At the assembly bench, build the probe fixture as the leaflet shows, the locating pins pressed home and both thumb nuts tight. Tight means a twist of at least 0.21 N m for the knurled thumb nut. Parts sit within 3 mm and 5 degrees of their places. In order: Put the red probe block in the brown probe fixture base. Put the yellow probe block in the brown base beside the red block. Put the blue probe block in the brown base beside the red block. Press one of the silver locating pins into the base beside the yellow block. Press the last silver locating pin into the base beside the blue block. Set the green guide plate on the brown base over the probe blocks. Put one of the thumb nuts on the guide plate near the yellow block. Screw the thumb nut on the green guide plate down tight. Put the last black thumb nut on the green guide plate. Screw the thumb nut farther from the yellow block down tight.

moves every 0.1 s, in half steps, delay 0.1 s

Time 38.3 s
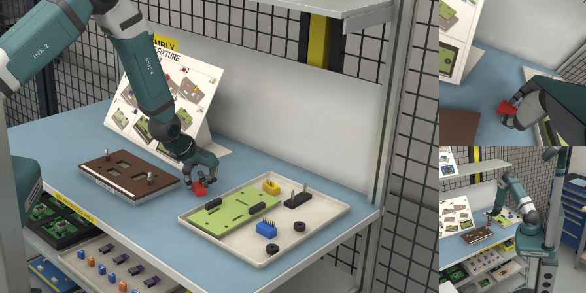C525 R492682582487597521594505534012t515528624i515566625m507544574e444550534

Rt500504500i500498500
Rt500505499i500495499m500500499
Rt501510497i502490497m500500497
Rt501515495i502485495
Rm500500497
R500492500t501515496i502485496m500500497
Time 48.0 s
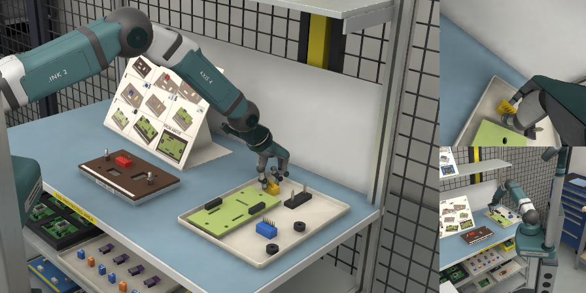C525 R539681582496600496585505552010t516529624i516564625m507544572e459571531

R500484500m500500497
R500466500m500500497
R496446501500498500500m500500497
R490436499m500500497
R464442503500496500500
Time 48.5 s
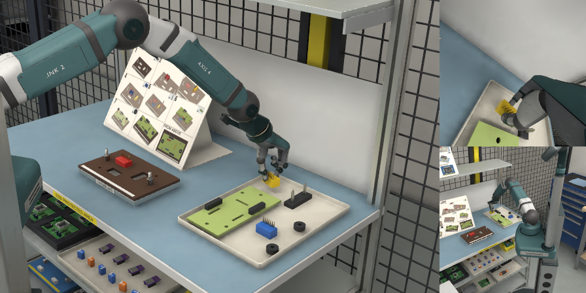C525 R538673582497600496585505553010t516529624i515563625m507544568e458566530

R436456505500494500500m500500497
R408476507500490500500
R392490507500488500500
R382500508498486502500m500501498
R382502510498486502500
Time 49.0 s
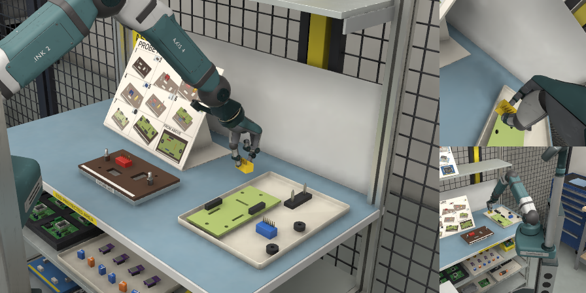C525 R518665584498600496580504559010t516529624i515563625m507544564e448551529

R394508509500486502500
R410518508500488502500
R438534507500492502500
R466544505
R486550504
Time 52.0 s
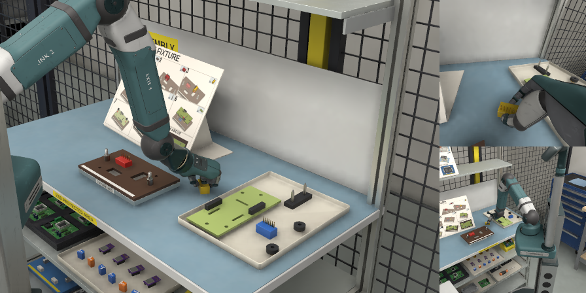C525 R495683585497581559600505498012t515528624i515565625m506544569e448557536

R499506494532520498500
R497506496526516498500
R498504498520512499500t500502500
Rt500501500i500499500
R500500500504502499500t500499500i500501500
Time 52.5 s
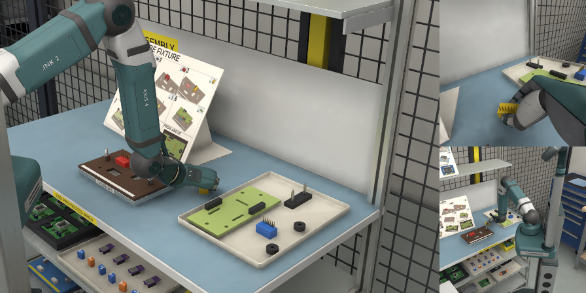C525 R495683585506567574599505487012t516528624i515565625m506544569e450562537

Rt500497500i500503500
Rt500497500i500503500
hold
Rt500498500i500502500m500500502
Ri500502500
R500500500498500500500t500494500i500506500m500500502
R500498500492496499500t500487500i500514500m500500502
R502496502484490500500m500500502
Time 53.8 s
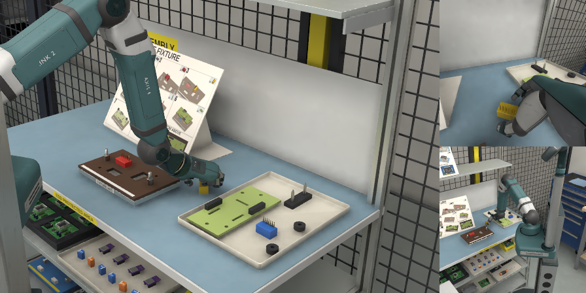C525 R495683585496583556600504501037t515511624i515583625m506544574e447555535

R503496506471474498500
R501496506473472496500
R501496506473472496500
R501498506475470493500
R499498504477470493500
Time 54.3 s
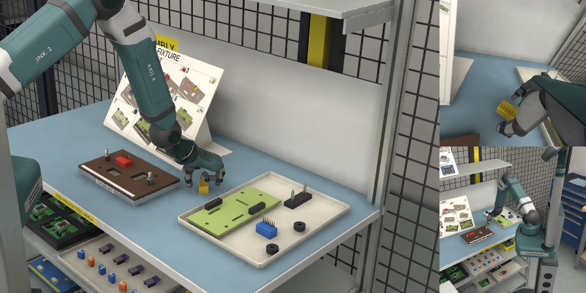C525 R495682585489593534598504522037t515511624i515583625m506544574e446553535

R499498504479470491500
R499498504479468491500
R499500506479468491500
R499500506481468491500
R497500505482468488500
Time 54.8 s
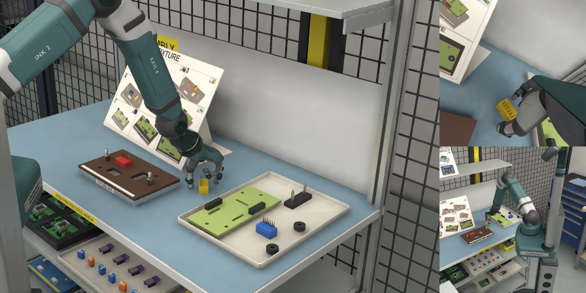C525 R495682585490599511588504547037t515511624i515583625m506544574e445552535

R499498504484468486500
R499498504484468486500
R496500503484468486500
R494500503486468486500
R494500503486468484500
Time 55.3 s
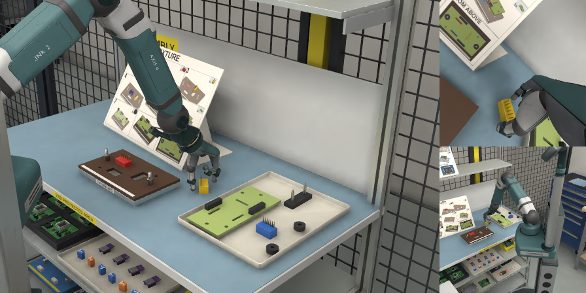C525 R495682586500600494571504570037t515511624i515583625m506544574e444552537

R496500503488468484500
R496502503487468482500
R496502501489468481500
R494502501489470479500
R494500501491470479500
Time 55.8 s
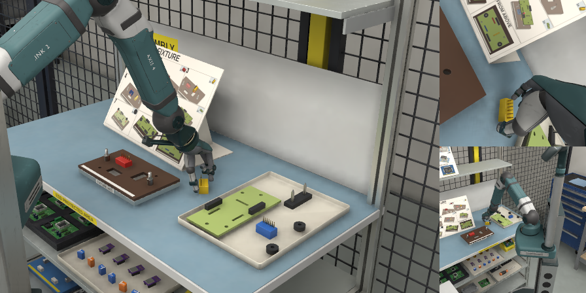C525 R495682586519597485549504587037t515511624i515583625m506544574e443552538

R494500501491470477500
R494502501491470477500
R494502499492472475500
R496502499494472473500
R496502499494474473500
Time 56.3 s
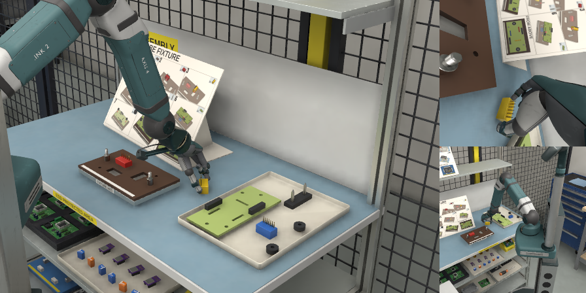C525 R494682586542589486525504597037t515511624i515583625m506544574e442552539

R495504497494476473500
R494504497496476470500
R496504499498480474500
R496504499499486480500
R498502498498492488500
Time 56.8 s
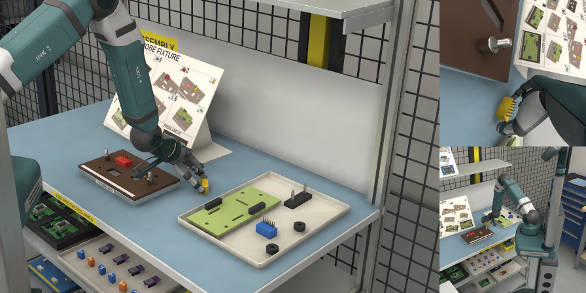C525 R494682586565575493505505600037t515511624i515583625m506544574e442555541

R500500500
hold
hold
R496500499t500505500i500494500
R492500499i500496500m500500499
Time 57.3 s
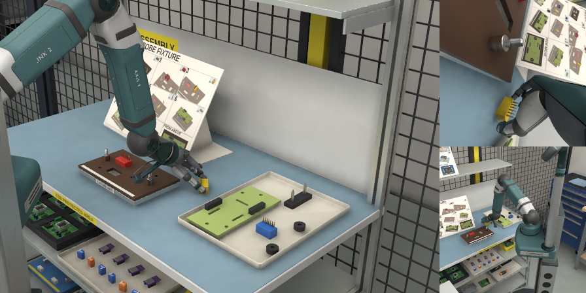C525 R494683586569572495501505600037t515511624i515583625m506544574e442556542

Rt500505500i500496500m500499500
R498500500500500500500t500504500i500495500
Rt500503500
Rt500503500i500496500
Rt500504500i500501500m500501500
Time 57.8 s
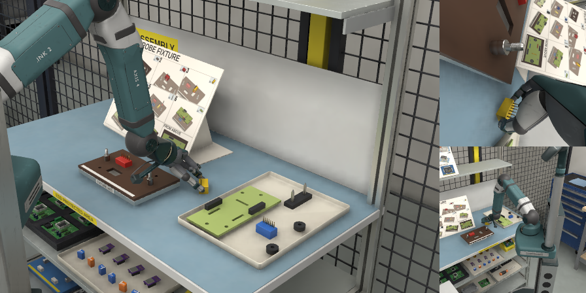C525 R493683586569572496501505600026t515518624i515575625m506543574e442556542

Rt500501500i500499500
Rt500502500i500497500m500500498
Ri500495500m500500497
R500504500m500500497
R500506500t500503500m500500497
R500504500501504506500
R502500502502508512500
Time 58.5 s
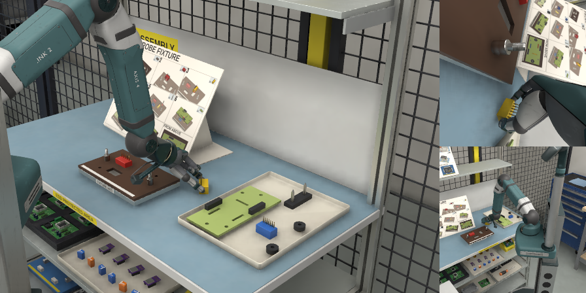C525 R493683586568573495502505600026t515518625i515574625m506544570e442556542

R504498501501514522500
R504498501502520528500
R506498503504524530500
R506498503504524530500
R506498503504526528500
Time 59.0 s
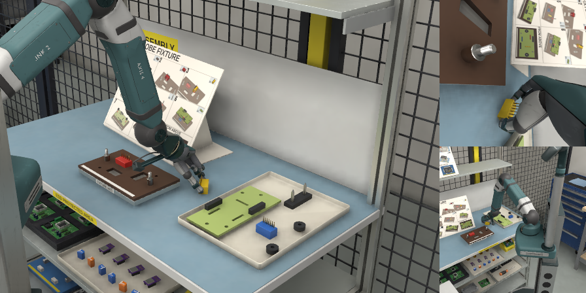C525 R493683586551585488516504599026t514518625i515574625m506543570e442554540

R504498501506528525500
R504500501508528525500
R506500501507528523500
R506500499509530521500
R506500499511530521500
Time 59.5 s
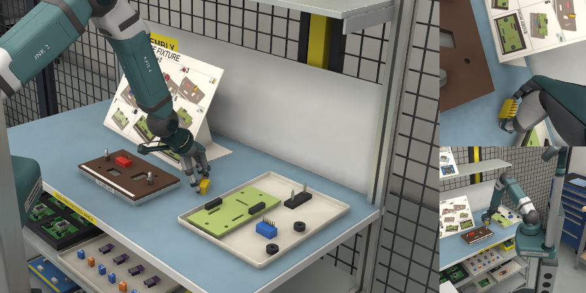C525 R494683586525596484541504591026t514518625i515574625m506543570e442553539

R506500499511530521500
R504500499511530519500
R506500499513532518500
R506502497512532516500
R506502497512532516500
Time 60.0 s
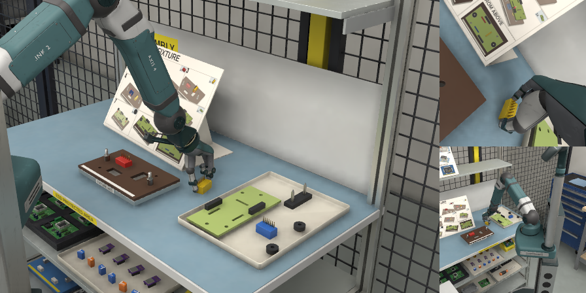C525 R494683586507599490562504578026t514518625i515574625m506543570e443553538

R504502497514532514500
R504500497516532514500
R503502495516532512500
R503502495516532512500t502504499
R501502496516532512500
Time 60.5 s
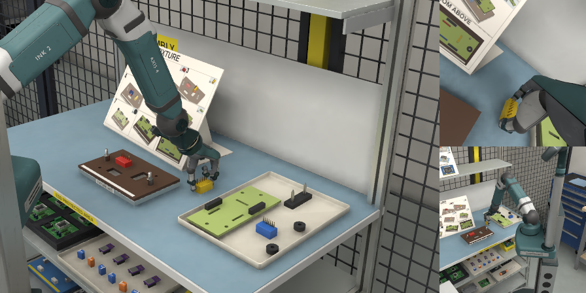C525 R495684586493600503582504558026t515518625i515574625m506543570e444553537

R503502495518532512500
R503502495517530510500
R501500496515524508500
R501500496511518507500t500503500i500498500
Rt500501500i500499500
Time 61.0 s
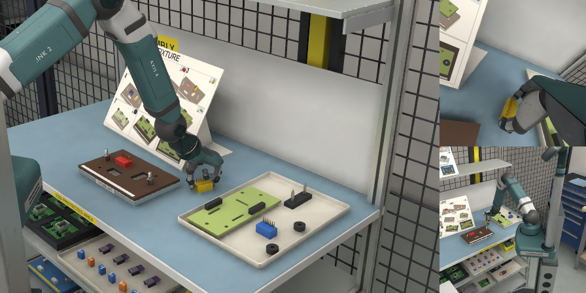C525 R495684586487597520593505536026t516518624i515574625m506543570e445553536

Rt500499500i500501500
Rt500497500i500503500
Rt500497500i500503500
hold
Ri500502500m500500502
Ri500501500m500500503
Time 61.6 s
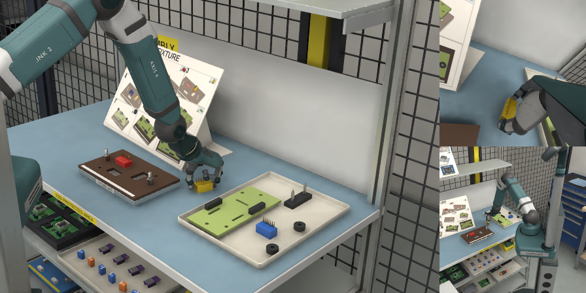C525 R495684586487597522594505534031t516515624i515578626m506543570e445554536

Rt499500500m500500504
R500494498
R501488496500502500500
R501490496
hold
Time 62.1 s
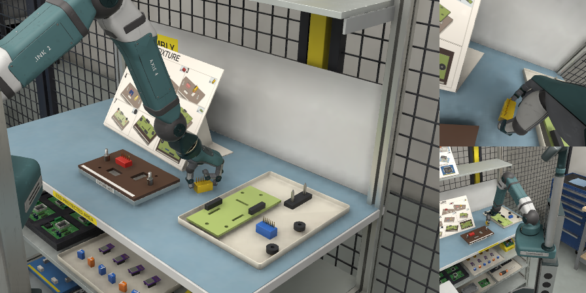C525 R495682585487597522594505533031t515515624i515579626m506543574e445553535

R500500500
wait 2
R500500500498496498500
R498500502495492497500
R499500504491486495500
R499498504489482495500
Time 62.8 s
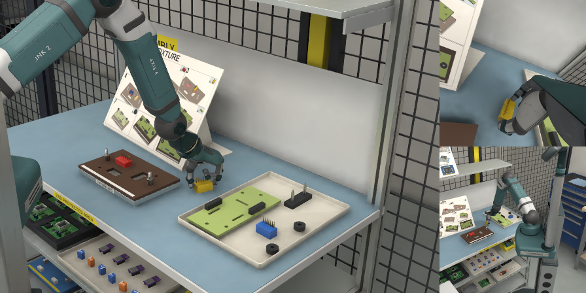C525 R495682585487597519593505537031t515515624i515579626m506543574e445552535

R499498504489484495500
R498498502494488497500
hold
hold
hold
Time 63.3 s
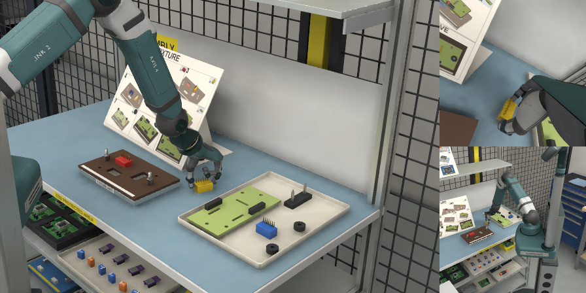C525 R495682586488599512589505546031t515515624i515579626m506543574e444552535

Rt500505500i500495500
hold
Rt500505500i500495500
Rt500499500i500499500
Rt501505499i501493499
Rt501512498i501487498m500500497
Rt501516497i502484497
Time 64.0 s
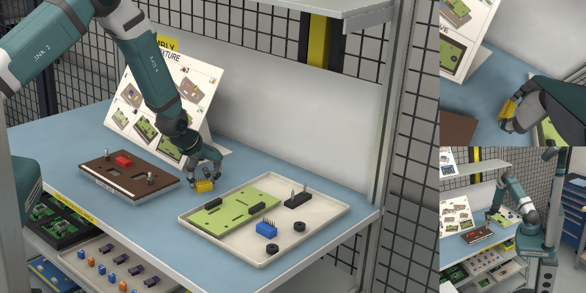C525 R495682586488599512589505546025t515519624i515574626m506543574e444552535

Rm500500497
R500492500t501517497i502484497m500500497
R500476500i501484496m500500497
R500458500m500500497
R500442500
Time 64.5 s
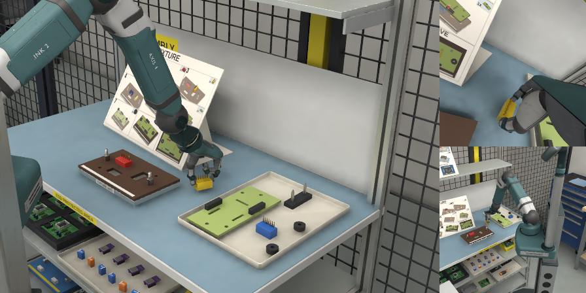C525 R495677586489599512589505546024t515519624i515573625m506543568e443549534

R490436501500498500500m500500497
R474438504498494500500
R447452509498490500500m500500497
R417474513500486500500
R396492518500480500500
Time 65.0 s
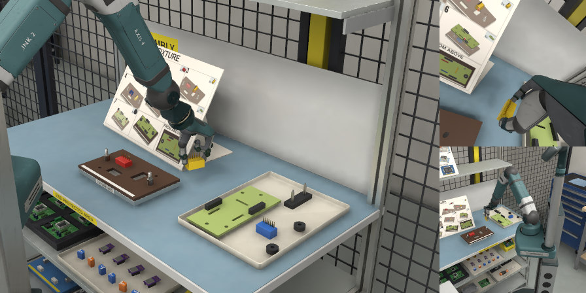C525 R487665587488599511586505550024t515519624i515573625m506544564e435540530

R386498520498478500500m500501499
R386500520498476500500
R388502520500476500500
R403514517500480500500
R431532514500484500500
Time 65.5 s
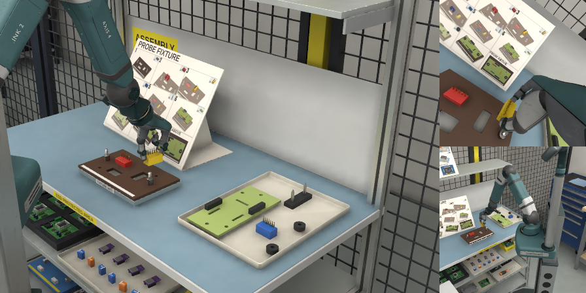C525 R460665591487599508575504566024t515519624i515573625m506544563e424534532

R459544510
R481544507
R492530503
R498514502500500500500
hold
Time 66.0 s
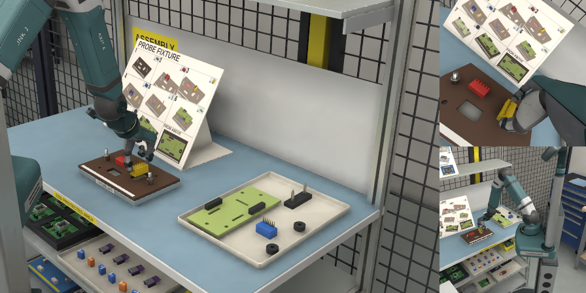C525 R453674592487599507571504570024t515519624i515573625m506544563e423539539

R500500500
hold
R500502500
R500506502500498500500
R500510502
R500510500
R500510500
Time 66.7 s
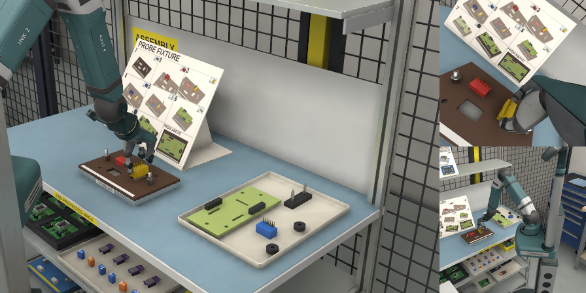C525 R453675593487599507571504571024t515519624i515573625m506544563e424540540

R500510500500500500500
R500510500
R500508500
R500506500
hold
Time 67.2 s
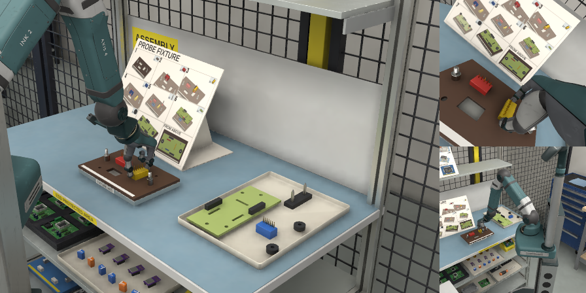C525 R453678593487599507571504571024t515519624i515573625m506544563e425542542

hold
Rt500508499i501492499
Rt501500500i500499500
Rt500498500i500502500
Rt500496500i500504500
Rt500496500i500504500
hold
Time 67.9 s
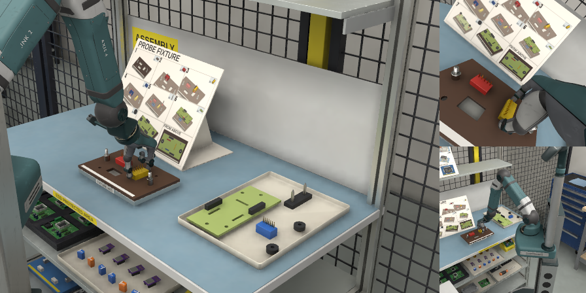C525 R453678593487599507571504571029t515516624i514576625m506544563e425542542

Rt500499500m500499505
Rm500500506
R500492500m500500506
R500474498i501501500m500500506
R505448495502500498500t501506500i501495500m500500506
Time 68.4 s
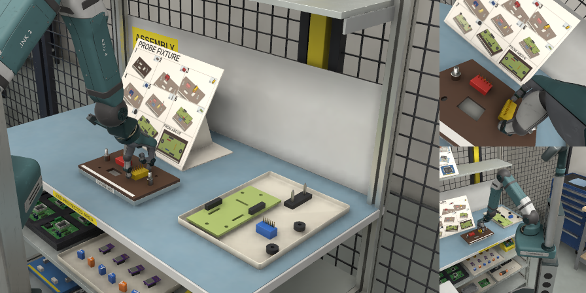C525 R453677593487599507571504571032t515514624i514578625m506544570e425542542

R514420488505500493500t500505500m500500504
R529422476510500486500t500505500i500495500
R545446461517502475500t500504500i500496500
R556474452520504469500t500504499i500496499m500500499
R560490449520504467500t500502500i500499500m500499500
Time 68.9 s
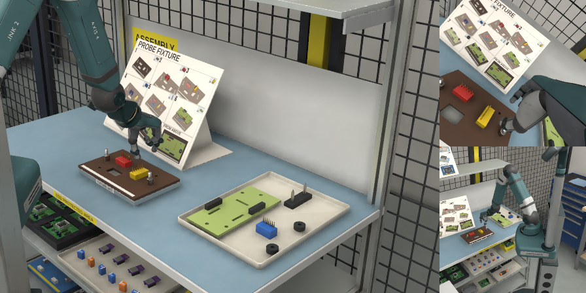C525 R460661587500599516571489570022t515521624i515572625m506544574e421532530

R562496449517506465500t500504499i500495499m500500499
R562496449517506463500t500499500i500501500m500500501
R565498447513508462500t500505499i500495499m500500499
R571500442509510462500t500499501i500502501m500500501
R578500439503512463500
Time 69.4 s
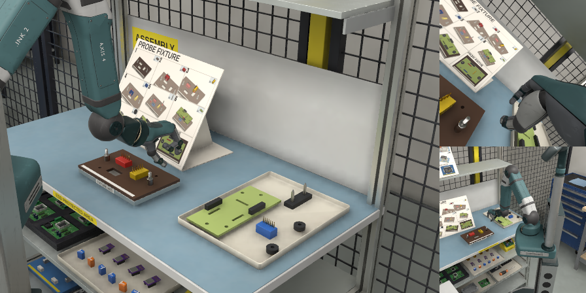C525 R476659575531591528566458562016t515525624i516568625m506543574e431536529

R588500433495512466500
R593502431485514476500t500499500
R597502430476514485500
R594502433471512496500
R590502437467510509500
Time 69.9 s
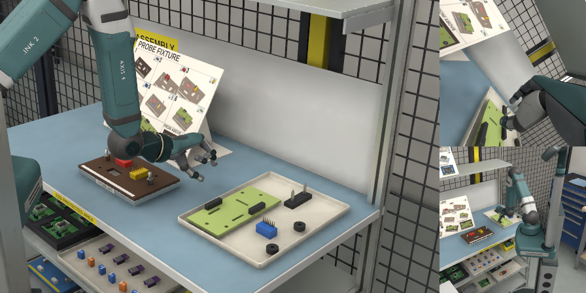C525 R502659556552585511563453562020t515522624i516571626m506543574e443541521

R585502444466508517500
R579502447467506523500
R574504449469504524500
R574504451469502526500
R572510452472500528500
